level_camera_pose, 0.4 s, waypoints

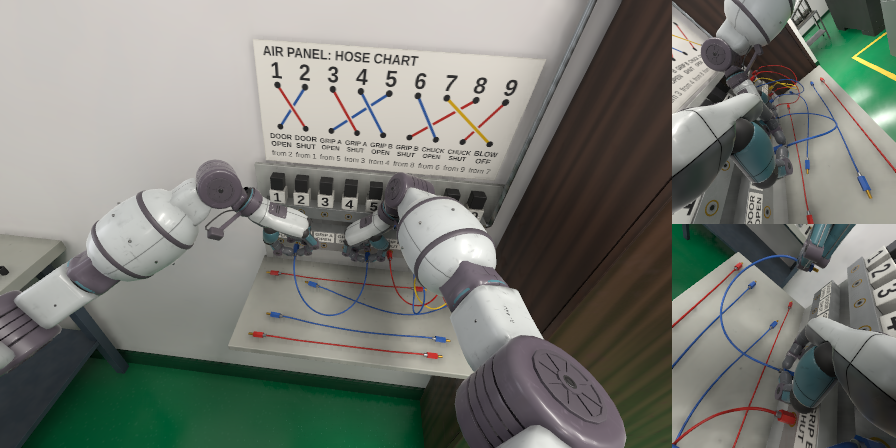R 113 609 603, 22 97 12, -96 19 22, 0, tips 25 43 134, 27 71 135, 9 56 79. L -75 537 547, 12 98 18, -99 13 -2, 0, tips 25 -45 133, 28 -72 136, 8 -56 78. Base. Camera 708, 3 63 78, 100 -4 0
R528652401522597512404519522000t500500500i500500500m500500500 L481634387512598518401513498000t500500500i500500500m500500500 B500500500

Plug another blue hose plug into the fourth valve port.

Rt500508497i502492496m500500499 Lt500496499i501504498
